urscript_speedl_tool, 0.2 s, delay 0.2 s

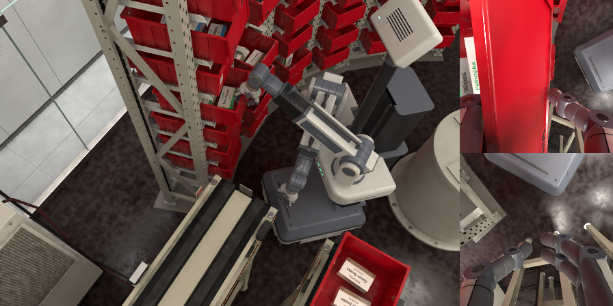R 259 1729 671, -13 99 1, 67 10 -73, 10, tips 0 -14 145, 12 13 146, -12 13 146. L 62 1364 1004, -20 96 18, 91 25 -32, 28, tips 0 22 145, 12 -24 146, -12 -22 147. Camera 2442, 0 88 48, 100 0 0

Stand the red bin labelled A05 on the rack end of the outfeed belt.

speedl(in_tool([0.000, 0.000, 0.000, 0.00, 0.00, 0.00]), a=5) # right
rq_move(234) # right
set_thumb([0.000, 0.000, 0.000]) # right
set_index([0.000, 0.000, 0.000]) # right
set_middle([0.000, 0.000, 0.000]) # right
speedl(in_tool([0.000, 0.000, 0.000, 0.00, 0.00, 0.00]), a=5) # left
rq_move(223) # left
set_thumb([0.000, -0.031, -0.013]) # left
set_index([0.000, 0.011, -0.005]) # left
set_middle([0.000, 0.041, -0.010]) # left
